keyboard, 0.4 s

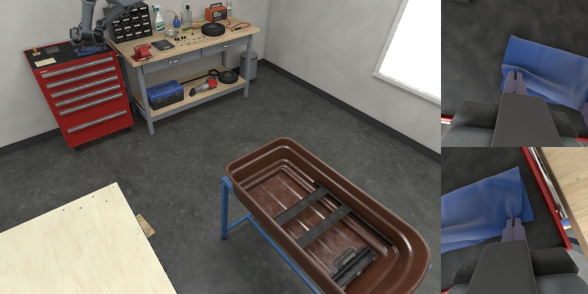R -1057 1069 2471, -22 82 52, 92 0 39, 4. L -1231 1052 2391, -32 85 41, 79 0 61, 3. Base. Camera 2049, 0 68 74, 100 0 0

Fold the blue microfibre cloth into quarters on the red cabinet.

R> a1 r9 w2 x1 L> r4 w3 x3
